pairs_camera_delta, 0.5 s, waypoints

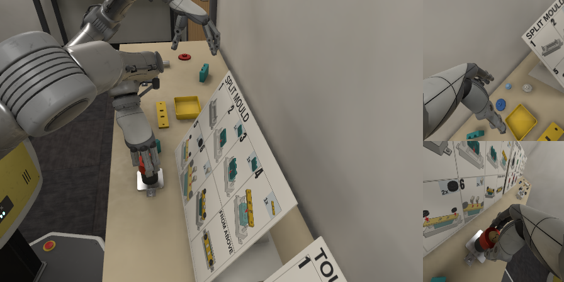R -165 55 763, -4 75 66, 43 61 -67, 48, tips 13 17 134, 25 82 136, 7 81 136, -11 43 71. L -53 -279 888, -4 75 66, -100 -8 3, 104, tips 9 10 133, 25 -112 135, 7 -113 135, -11 -113 131. Camera 625, 4 -75 -66

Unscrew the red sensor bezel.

R: position x=+0 y=-1 z=+0 rotation rx=+1.2 ry=-20.4 rz=-18.1 grip=-18 thumb thumb_x=+2 thumb_y=+23 thumb_z=-4 index index_x=-1 index_y=-14 index_z=-3 middle middle_x=-1 middle_y=-14 middle_z=-4 ring ring_x=+0 ring_y=+0 ring_z=-3 | L: position x=-1 y=+0 z=+0
